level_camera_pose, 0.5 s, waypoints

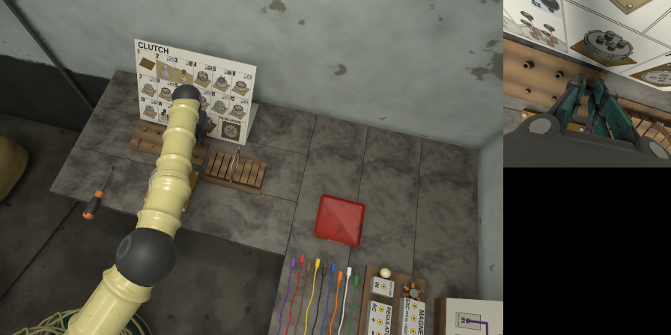R -193 1019 569, 0 100 0, 98 0 -22, 15. Base. Camera 1071, 0 91 40, 100 0 0
R452755392500600500598500478015 B500500500

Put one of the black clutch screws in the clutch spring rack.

R452757392500600500598500478000
